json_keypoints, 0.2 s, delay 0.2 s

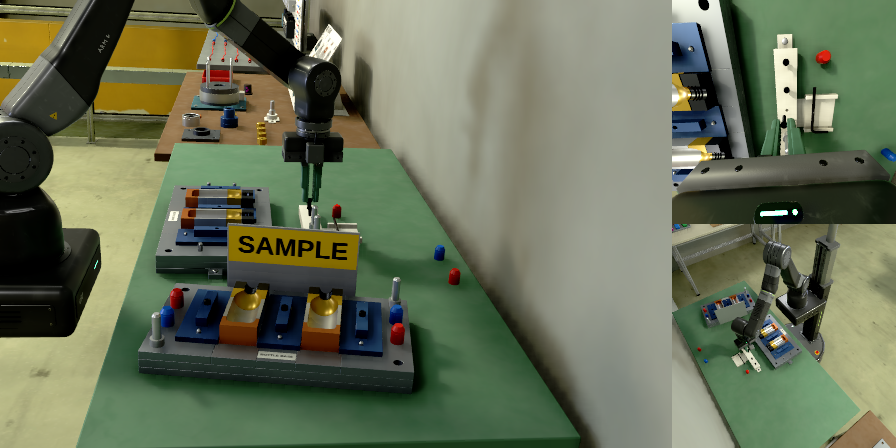R 561 169 940, 0 0 -100, 100 5 0, 9. Base. Camera 423 -1146 1412, 13 92 -37, 99 -12 6
{"arm": {"points": [560.1, 169.1, 1060.3, 546.1, 168.6, 940.3, 574.9, 170.0, 940.4]}, "base": [0.0, 0.0, 0.000]}

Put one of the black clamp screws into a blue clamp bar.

{"arm": {"points": [501.9, 130.8, 1087.3, 493.4, 124.5, 967.4, 510.1, 135.5, 967.3]}, "base": [-0.1, 0.0, 0.000]}
